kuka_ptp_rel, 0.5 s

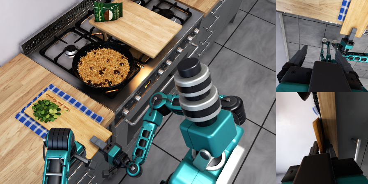R joints 60 -1 -112 94 -28 -105 -163, 459 72 923, 100 0 -1, -1 0 -100, 27. L joints 110 60 -82 112 109 -109 56, 379 259 1130, 0 0 -100, 0 -100 0, 94. Torso joints 209. Camera 43 445 2038, 30 -50 -81, -82 -57 5

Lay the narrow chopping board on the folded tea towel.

R: PTP_REL {A1 0.03, A2 -0.02, A3 -0.01, A4 0.01, A5 0.00, A6 -0.04, A7 -0.05}
R: GRIP(25.7)
